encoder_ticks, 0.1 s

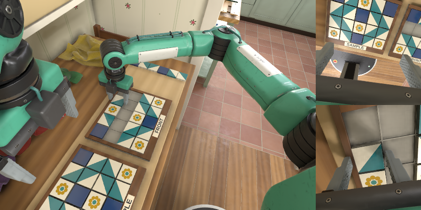R joints 86 60 -88 93 87 -89 127, 614 -406 880, 0 0 -100, -100 9 0, 55. L joints 102 1 -67 71 94 -115 74, 576 -82 1154, 0 0 -100, 0 -100 0, 110. Torso joints 557. Base. Camera 399 15 1435, 8 -62 -78, -96 -25 9
3021,2730,1052,3101,3042,1039,3498,55,3207,2055,1281,2858,3123,738,2889,110,557,0,0,2048

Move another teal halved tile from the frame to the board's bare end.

3020,2728,1052,3095,3047,1037,3493,42,3207,2054,1281,2856,3123,738,2889,110,556,0,0,2048
